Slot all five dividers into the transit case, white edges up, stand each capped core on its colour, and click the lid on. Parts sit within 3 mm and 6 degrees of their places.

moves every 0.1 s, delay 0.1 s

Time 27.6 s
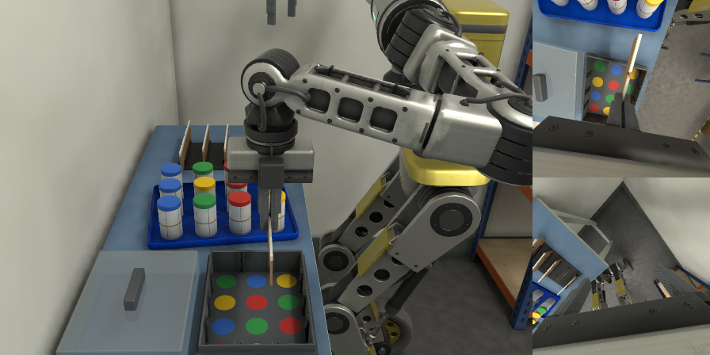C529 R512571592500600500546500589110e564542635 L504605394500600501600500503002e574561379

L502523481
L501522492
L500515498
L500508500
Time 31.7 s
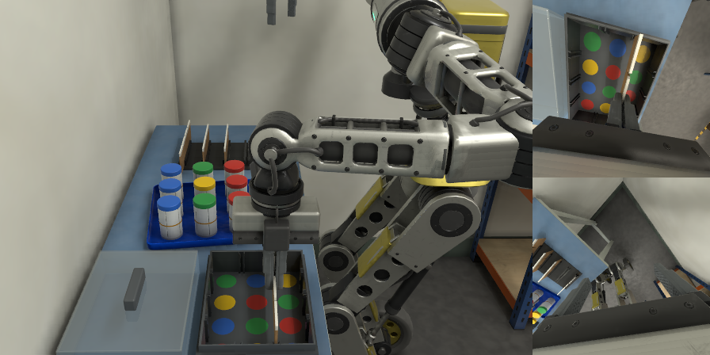C529 R512571592500600500546500589110e563542635 L505621386500600495600500502002e577561379

L500502500498500500500
L500503500498500500500
hold
hold
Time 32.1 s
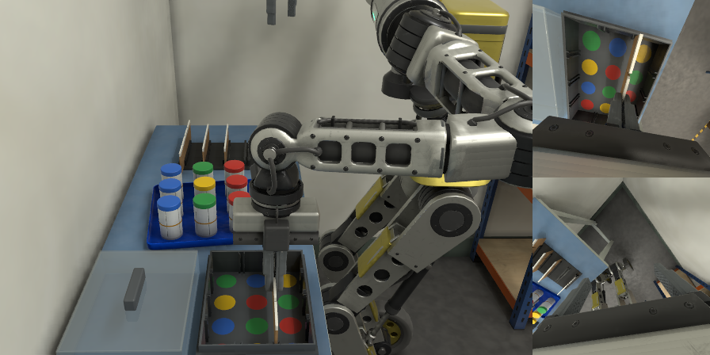C529 R512571592500600500546500589110e563542635 L505622386500600492600500502002e577561379

hold
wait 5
L500503500
L500506500
L500507500
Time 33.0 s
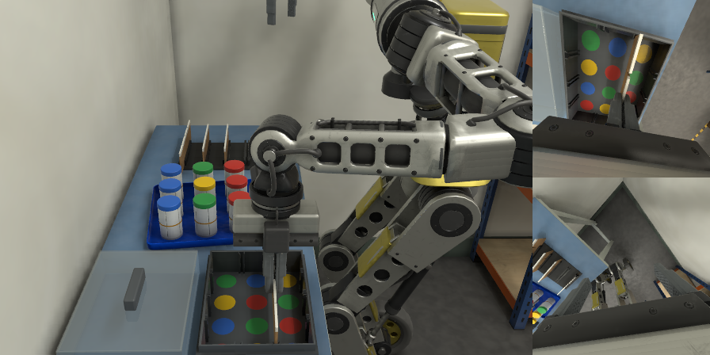C529 R512571592500600500546500589110e564542635 L505623386500600492600500502002e576561379

L500507500
L500507500
L501507500
L501507500
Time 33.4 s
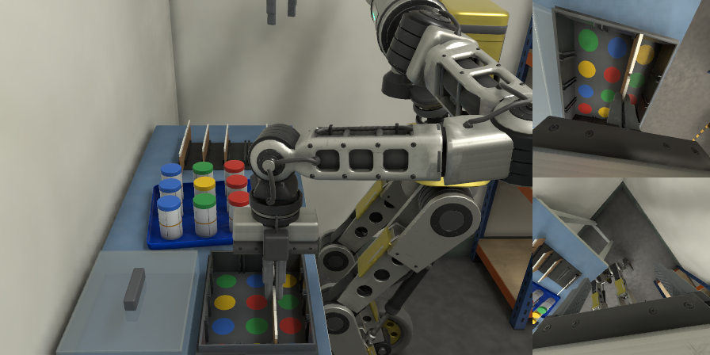C529 R512571592500600500546500589110e564542635 L505626386500600492600500502002e576560379

L500506500e499502500
L500504500
hold
hold
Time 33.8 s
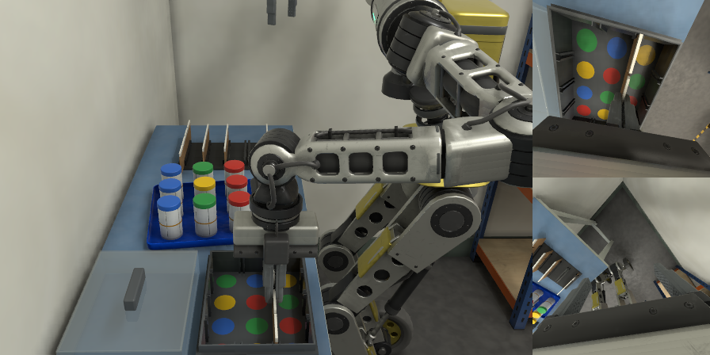C529 R512571592500600500546500589110e563542635 L505627386500600492600500502002e576561379

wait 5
L500502500500500500524
L500500500
hold
hold
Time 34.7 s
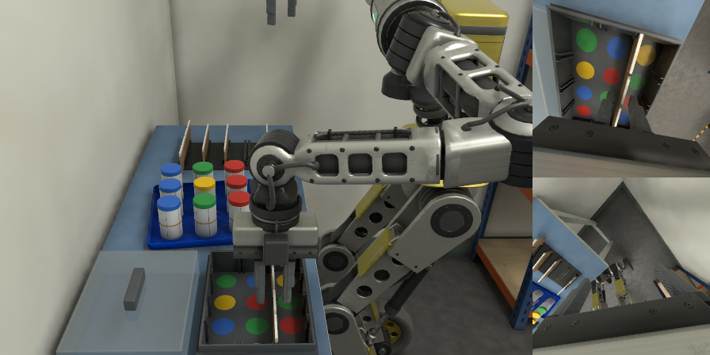C529 R512571592500600500546500589110e563543635 L505627386500600492600500502026e576561379

hold
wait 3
L501493499
L501485499501500500500
L500477500502500500500
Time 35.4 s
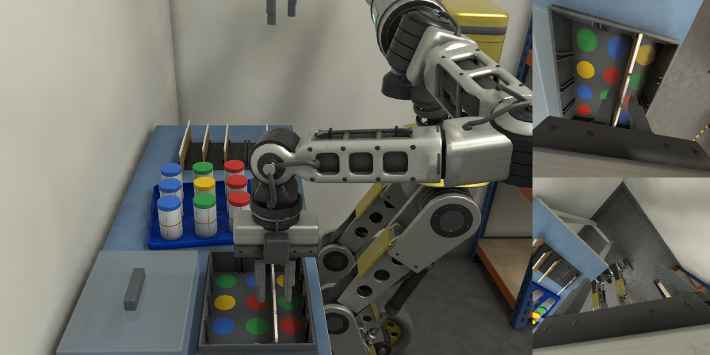C529 R512571592500600500546500589110e563543635 L506625386500600492600500502026e577561379

L499471502503500499500e501505501
L497468509503500499500
L494470517502500500500
L489481529
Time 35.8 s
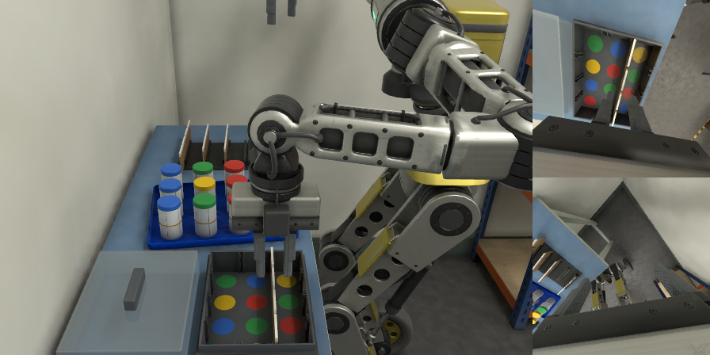C529 R512571592500600500546500589110e564542635 L505612388500600496600500502026e575561379

L484492539501500500500
L482499545
L482500547
L482500547
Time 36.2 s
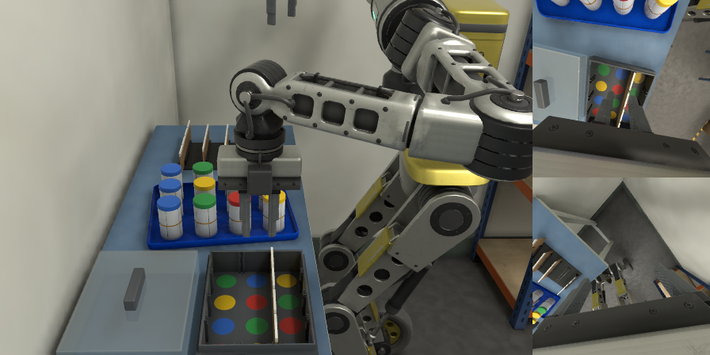C529 R512571592500600500546500589110e564542635 L498608406500600497600500502026e561556378

L482501546
L482501547
L482500548501500500500
L482499547
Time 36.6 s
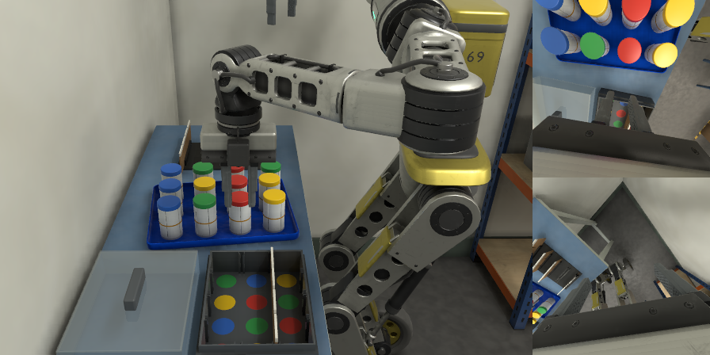C529 R512571592500600500546500589110e564542635 L490609426500600497600500502026e541549381

L482499546
L482500546e456485524
L482500546
L482499546501500500500
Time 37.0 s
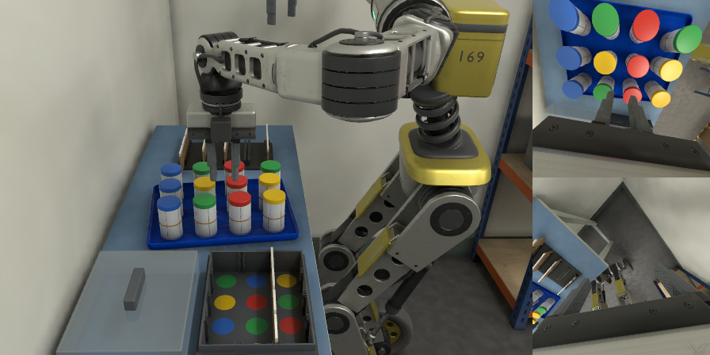C529 R512571592500600500546500589110e564542635 L482609447500600497600500503026e521543392

L483500546
L483500546e467492534
L482499546501501501500
L482499546
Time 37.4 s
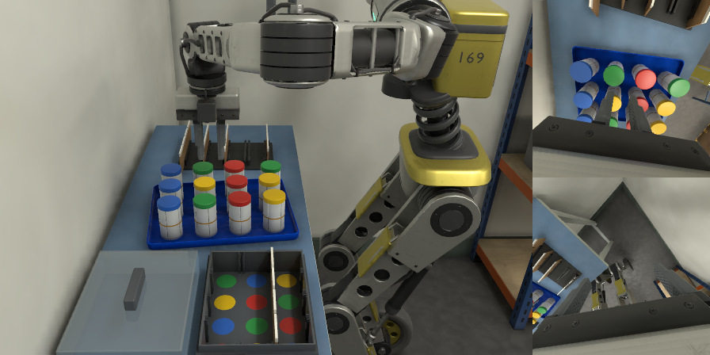C529 R512571592500600500546500589110e563542635 L474608467501600498600499502026e506540408

L483500546501500500500
L483501546
L483501545e481499542
L483500545
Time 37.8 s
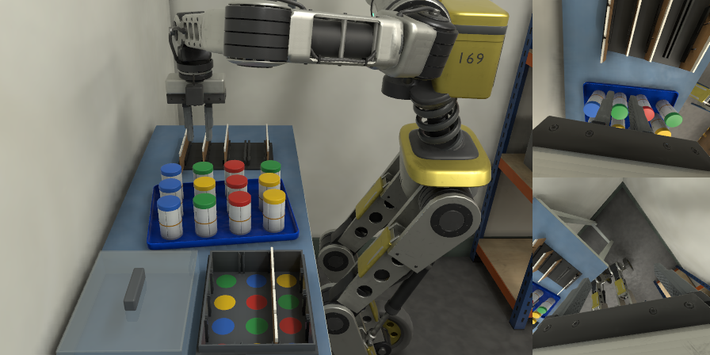C529 R512571592500600500546500589110e563542635 L466609487501600499600499502026e495540426

L483500545501500501500
L482501545
L482503543
L486513535e496509539
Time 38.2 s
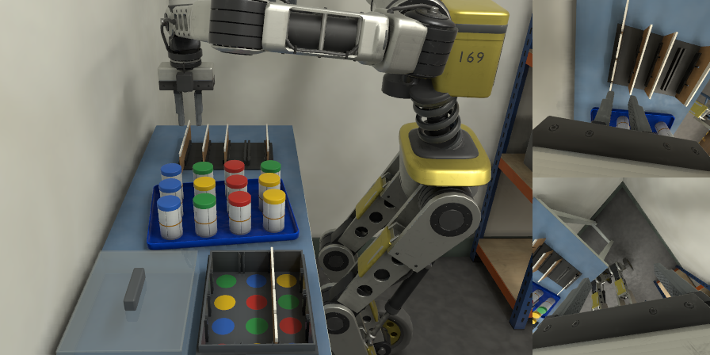C529 R512571592500600500546500589110e564542635 L459609507501600500600499502026e490543446

L490523525
L494526513
L498524504
L500523500
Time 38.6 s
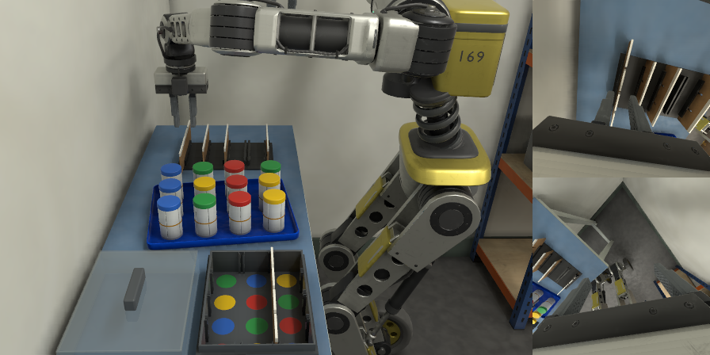C529 R512571592500600500546500589110e564542635 L455618517501600499600499502026e490549455

L501522499
L500519499
L499515499
L500509499
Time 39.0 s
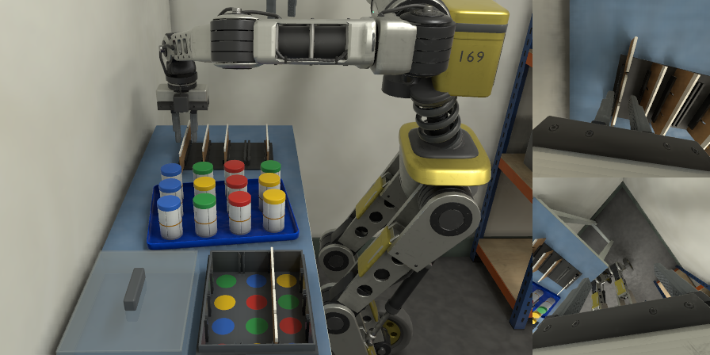C529 R512571592500600500546500589110e564542635 L455627516500600500600500502026e490554456

hold
hold
hold
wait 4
L498500500500500500486
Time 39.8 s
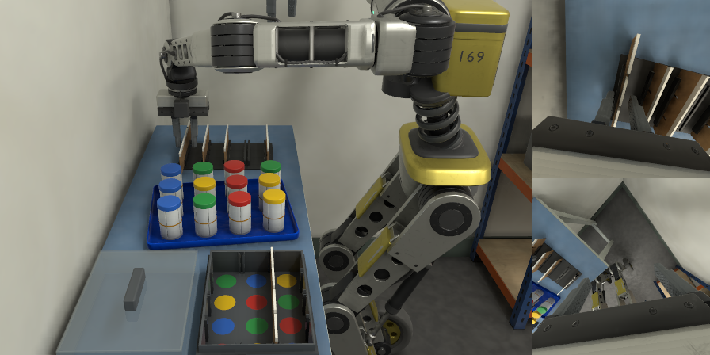C529 R512571592500600500546500589110e564542635 L455628516500600500600500502026e490554456

L498500500500500500483
L499500500
hold
L500500500500500500492
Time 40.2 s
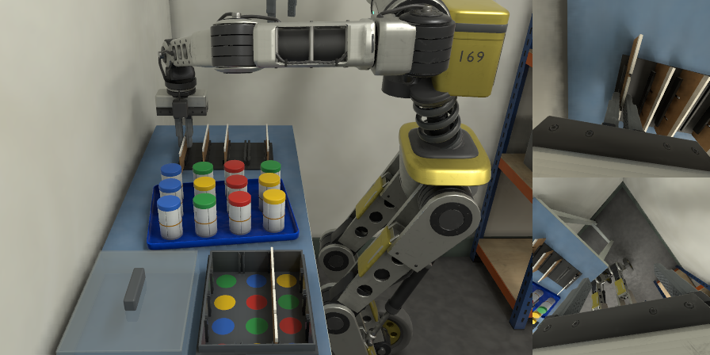C529 R512571592500600500546500589110e564542635 L455628516500600500600500502008e490554456

hold
hold
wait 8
L500494500
L500486500e499490498
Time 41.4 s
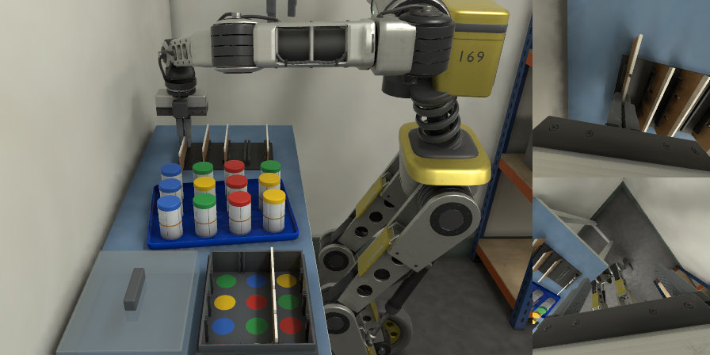C529 R512571592500600500546500589110e564542635 L455628516500600500600500502002e490554456

L500476500
L500471499
L500467499
L501467497e501481495
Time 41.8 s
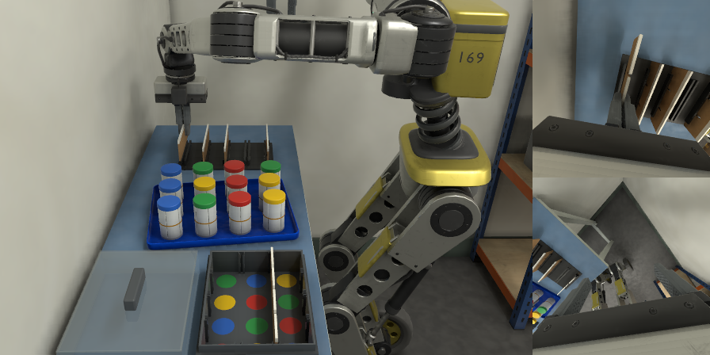C529 R512571592500600500546500589110e564542635 L455617516500600500600500502002e490547454

L503470487
L507477474
L511487463501500499500
L513495458e508492454
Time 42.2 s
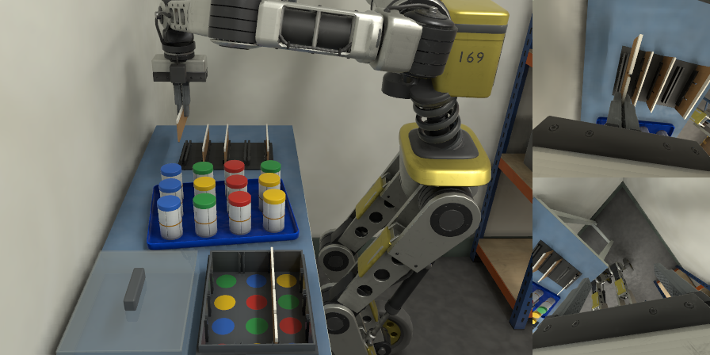C529 R512571592500600500546500589110e564542635 L457606508500600500600500502002e491541442

L513499456
L513500456500500500500
L514501454
L514501453501500500500
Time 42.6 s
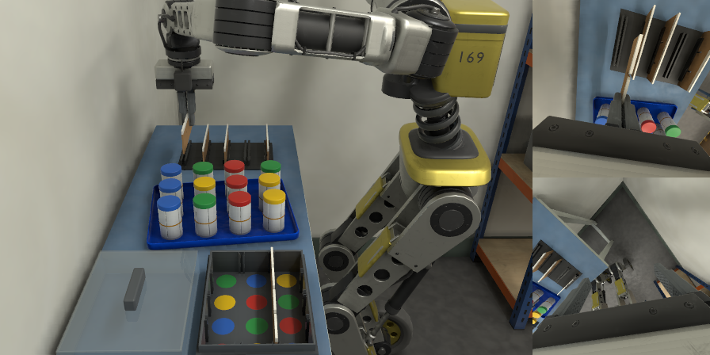C529 R512571592500600500546500589110e564542635 L463605489500600501600500502002e497539422

L513501453e523500457
L513501453
L514500454500500499500
L514500455
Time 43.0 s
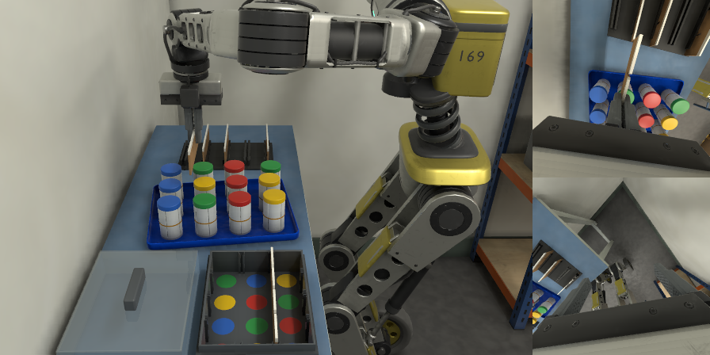C529 R512571592500600500546500589110e564542635 L469605468500600502600500502002e508541404

L513499455
L512498455500500500500
L512498455
L512499454
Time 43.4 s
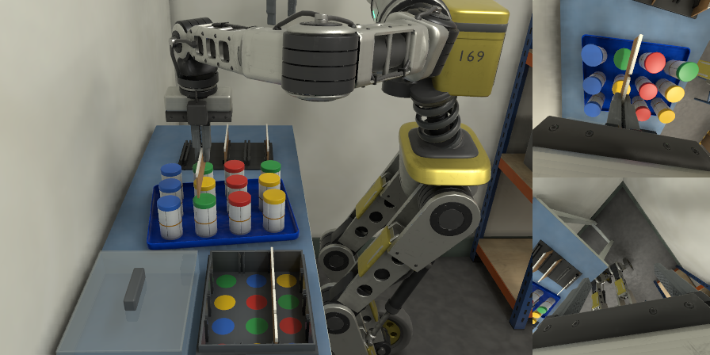C529 R512571592500600500546500589110e564542635 L475605448500600503600500502002e523544390

L513500453501500500500
L514501453
L514501453
L514500454
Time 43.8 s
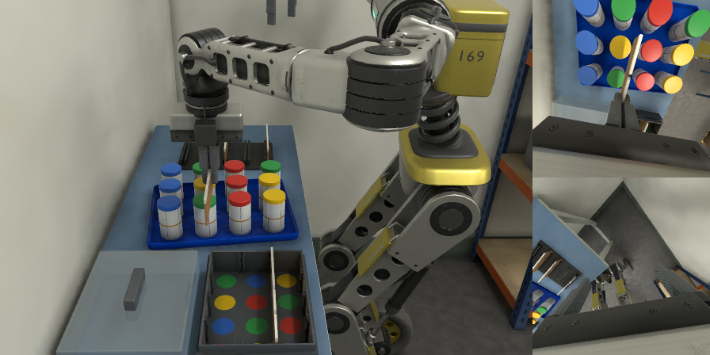C529 R512571592500600500546500589110e564542635 L481605428500600505600500502002e541549381

L514500454500499499500
L514500454e533513493
L514499455500500500500
L513498456
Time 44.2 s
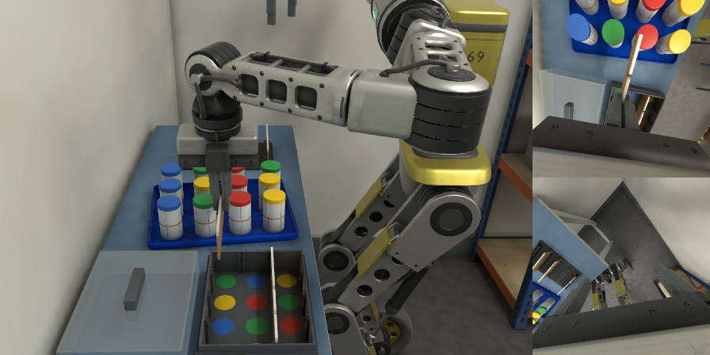C529 R512571592500600500546500589110e563543635 L487605407500600505600500503002e556554378

L512500456500500500500e524509499
L512505458
L509514468
L506522480500500500500
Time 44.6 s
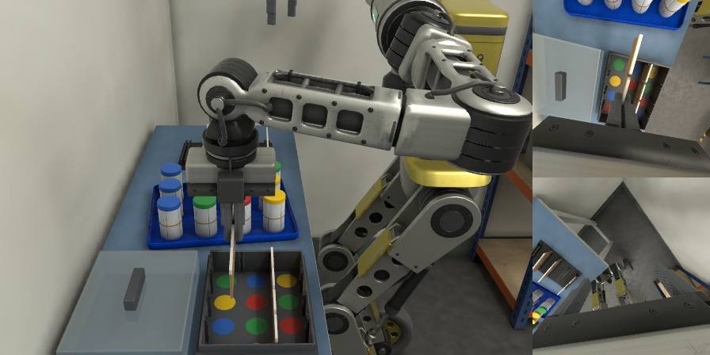C529 R512571592500600500546500589110e563543635 L492606389500600506600500503002e564557378

L503521491
L501516498
L500508500
hold
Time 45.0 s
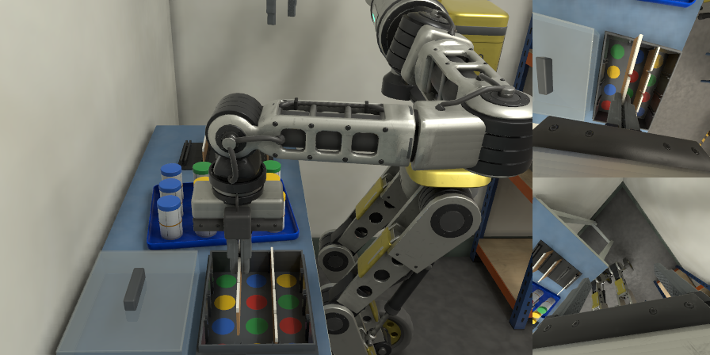C529 R512571592500600500546500589110e563543635 L493614385500600506600500502002e566557378

hold
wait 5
L499502501
L498504502
L499505502
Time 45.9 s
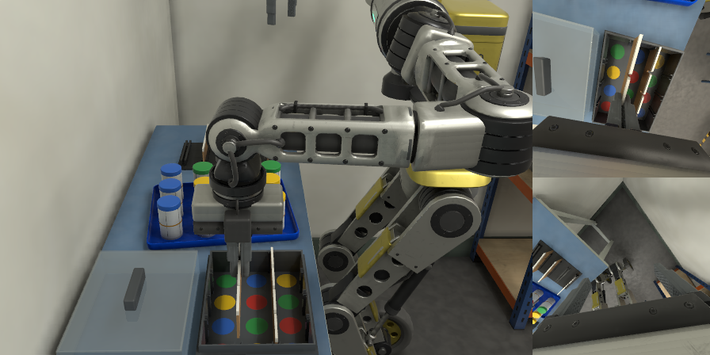C529 R512571592500600500546500589110e563543635 L493615386500600506600500502002e565557378

L500505502500500499500
L500505502
L499506501
L500506499
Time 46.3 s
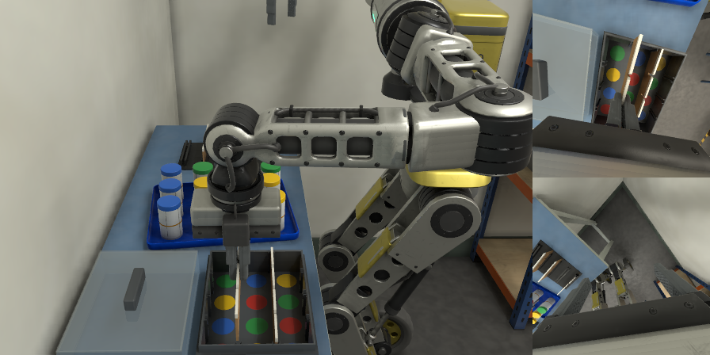C529 R512571592500600500546500589110e563543635 L493617387501600506600499502002e564556378

L500505498
L500504498
L499503499499501501500
L500503500498501501500
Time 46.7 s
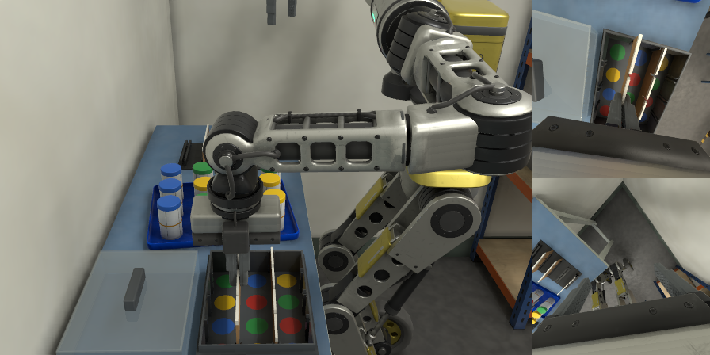C529 R512571592500600500546500589110e563543635 L493619386501600506600499503002e564556378

L500503500498500500500
L500504500498500500500
L499504500498500500500
L499504500498500500500
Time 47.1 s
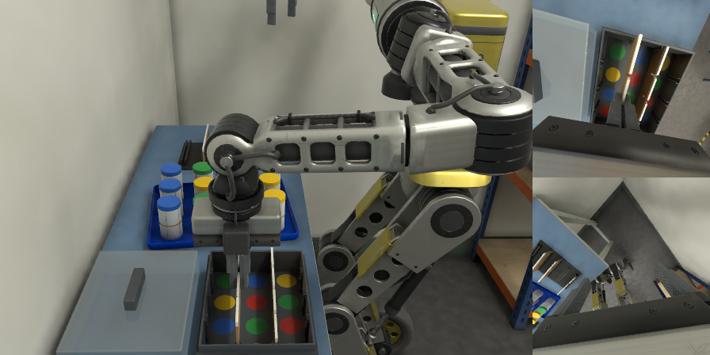C529 R512571592500600500546500589110e563543635 L493620386501600502600499502002e564556378

L500505500498500500500
L500507500
L500508500
L499508500
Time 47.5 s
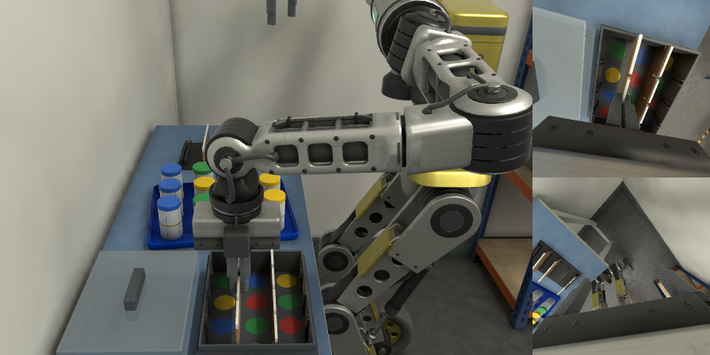C529 R512571592500600500546500589110e563543635 L493623386501600500600499502002e563556378

L499508500
L499508500
L499508501
L499508501
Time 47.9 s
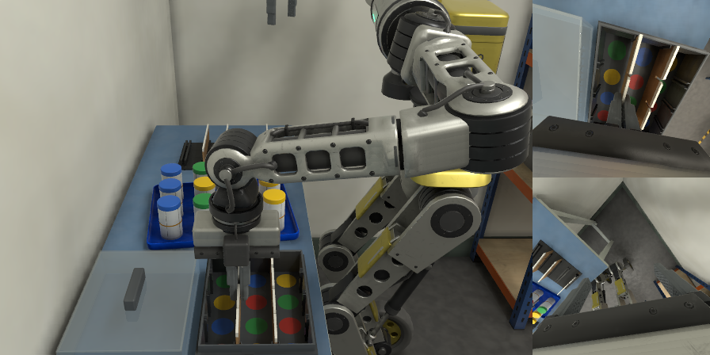C529 R512571592500600500546500589110e563543635 L493626386501600500600499502002e562556378

L499507500
L500505500
hold
hold
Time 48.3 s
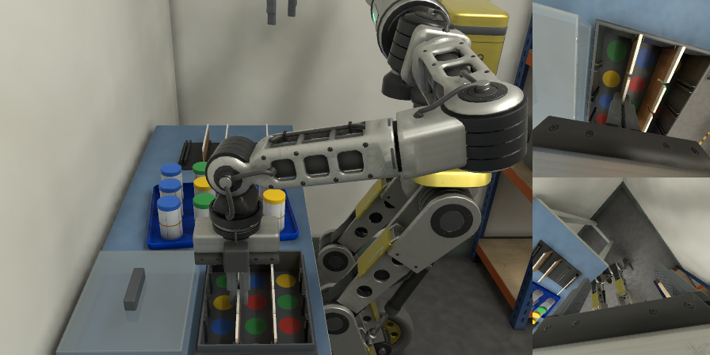C529 R512571592500600500546500589110e563543635 L493628386501600500600499502002e562556378

hold
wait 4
L500502500500500500523
L499501500
hold
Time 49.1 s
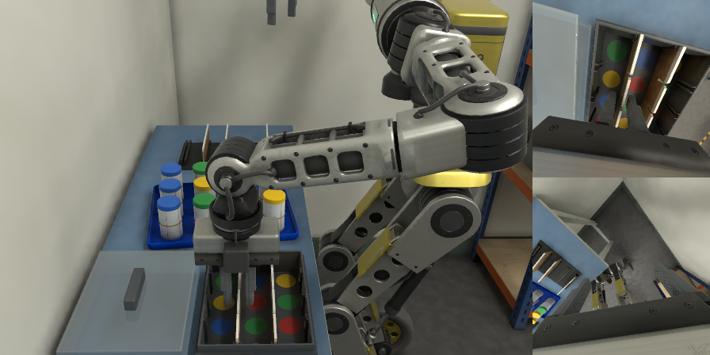C529 R512571592500600500546500589110e563543635 L493629386501600500600499502025e562556378

hold
hold
hold
hold
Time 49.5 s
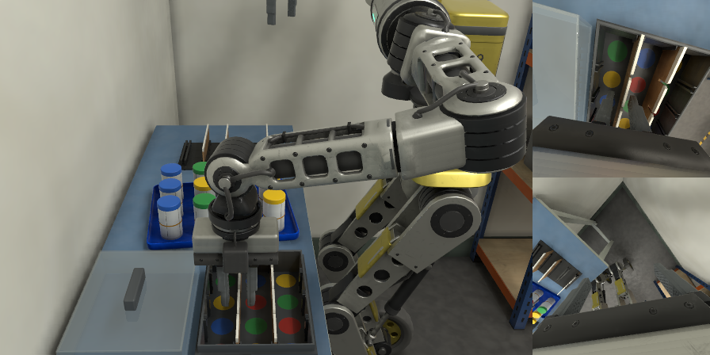C529 R512571592500600500546500589110e563543635 L493628386501600500600499502025e562556378

hold
L501494500
L501486500
L501477500
L502471501
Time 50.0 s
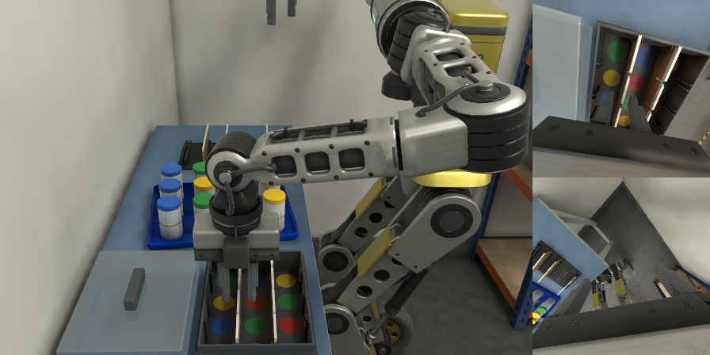C529 R512571592500600500546500589110e563543635 L493624386501600500600499502025e563556378

L501468504
L501468511
L502477525
L503488537
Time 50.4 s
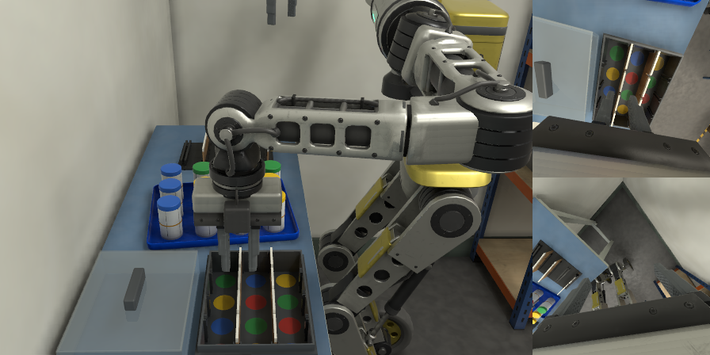C529 R512571592500600500546500589110e563543635 L493611390500600500600500503025e564555378

L502496544
L502499547
L503500548
L503499548
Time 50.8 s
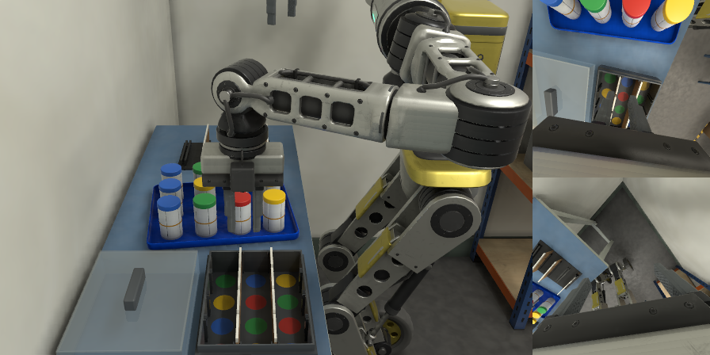C529 R512571592500600500546500589110e563543635 L494609409501600499600499502025e558554378

L503500548
L503501548
L503501548
Re501500500 L504501549e462491511
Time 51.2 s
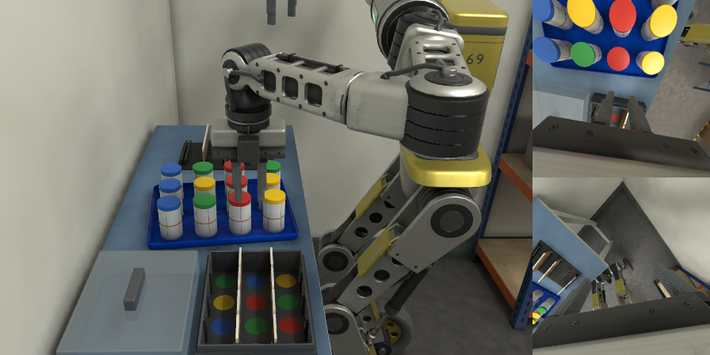C529 R512571592500600500546500589110e563543635 L496609430501600499600499502025e544552380

L504500549
L504499548
L505500547
L504500546
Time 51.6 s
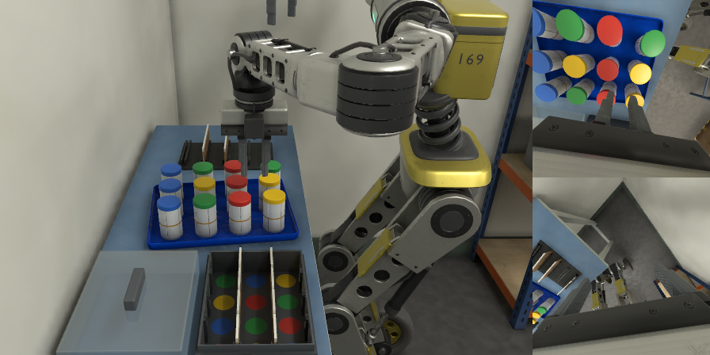C529 R512571592500600500546500589110e563543635 L498609452501600499600499502025e526548389

L503500547e459491530
L503500548
L503500548
L504500548
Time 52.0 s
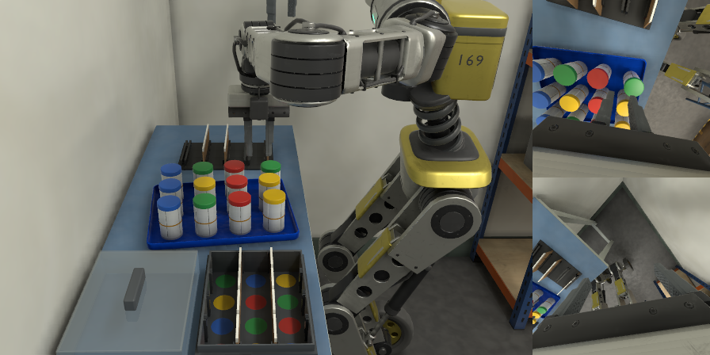C529 R512571592500600500546500589110e563543634 L499609473501600499600499502025e507545405

L505500547
L504500546e474495545
L504500546
L503500547
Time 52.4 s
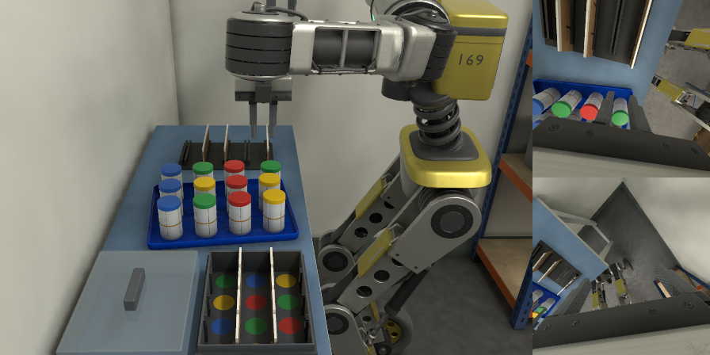C529 R512571592500600500546500589110e564542635 L501609493501600499600499502025e495543425

L503502546
L503505543
L503515534e494506535
L502524525
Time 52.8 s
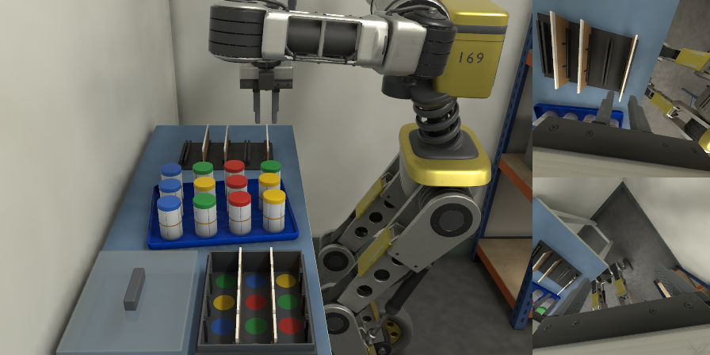C529 R512571592500600500546500589110e563543635 L502611513501600500600499502025e491545444

L500525513
L500523504
L500522500
L500521500
